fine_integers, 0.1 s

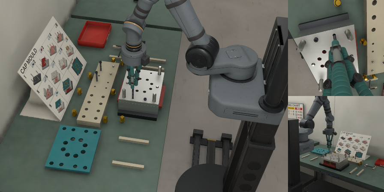R 472 -7 174, 0 -1 -100, 86 50 -1, 12. Base. Camera 275 1214 1304, 9 -71 -70, -99 -16 4
47170,-685,17449,15630,27219,-193,1195,0,0,0

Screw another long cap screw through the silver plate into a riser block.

47179,-755,16196,15634,27202,-207,926,0,-8,-2
